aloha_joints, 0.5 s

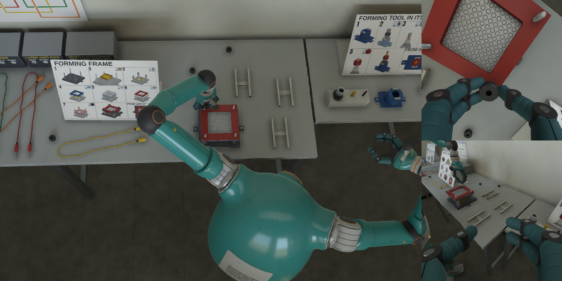R joints 48 60 25 118 -63 91 -109, 399 -216 321, 23 86 -45, 97 -24 4, 40, tips 0 -29 146, 12 28 146, -12 28 146. L joints 47 131 -41 125 -60 65 167, 314 435 127, 0 -2 -100, -86 51 -1, 17, tips 0 16 145, 12 -18 146, -12 -19 146. Torso joints 441. Base. Camera -351 137 1784, 31 12 -94, 47 -88 4
[0.815, 2.281, -0.715, 2.189, -1.056, 1.127, 2.920, 0.13, 0.000, 0.016, 0.145, 0.012, -0.018, 0.146, -0.012, -0.019, 0.146, 0.842, 1.041, 0.435, 2.060, -1.107, 1.588, -1.895, 0.32, 0.000, -0.029, 0.146, 0.012, 0.028, 0.146, -0.012, 0.028, 0.146, 0.441, 0.000, 0.000, 0.000]

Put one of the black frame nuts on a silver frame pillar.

[0.859, 2.360, -0.823, 2.252, -1.071, 0.971, 2.876, 0.01, 0.000, -0.004, 0.136, 0.012, 0.000, 0.140, -0.012, -0.002, 0.139, 0.843, 1.041, 0.434, 2.059, -1.107, 1.587, -1.895, 0.32, 0.000, -0.029, 0.146, 0.012, 0.028, 0.146, -0.012, 0.028, 0.146, 0.441, 0.000, 0.000, 0.000]
